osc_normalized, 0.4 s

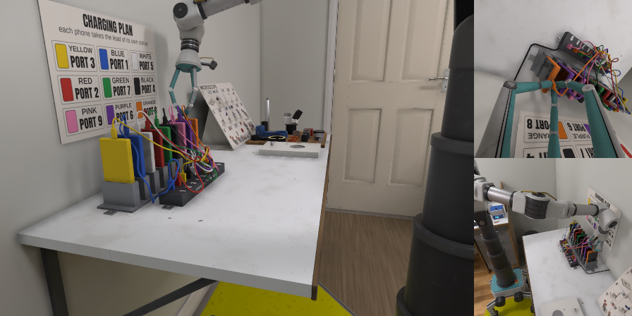R 684 -349 179, -1 30 -95, 3 95 30, 0, tips 0 -7 195, 3 5 198, -3 6 198. Base. Camera 214 562 286, 30 -92 -25, -95 -30 -2

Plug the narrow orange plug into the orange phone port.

[-0.003, 0.000, 0.000, -0.021, -0.058, -0.158, 0.24, 0.000, 0.000, 0.000, 0.000, 0.000, 0.000, 0.000, 0.000, 0.000, 0.000, 0.000, 0.000]
